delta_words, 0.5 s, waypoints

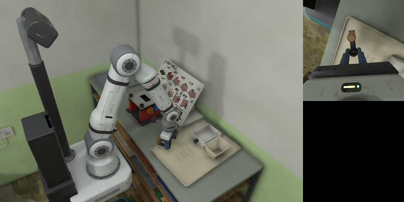R 86 940 867, 0 100 0, 43 0 90, 24. Base. Camera 1018, 0 60 80, 100 0 0

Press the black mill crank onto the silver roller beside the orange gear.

R left 3 up 16 away 4 cw 1 close 24
